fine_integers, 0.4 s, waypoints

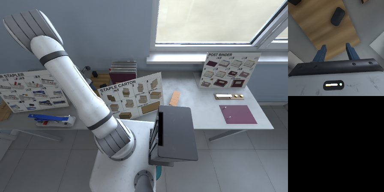R 393 -394 102, -8 -16 -98, -94 35 2, 58. Base. Head -85 58. Camera -70 81 793, 5 -53 -85, -100 -9 0
39298,-39376,10171,17017,-24482,1231,5765,0,0,0,-14833,10106

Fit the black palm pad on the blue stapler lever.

36910,-44234,8910,12105,-26716,1192,5766,-12,-1,0,-14823,10108
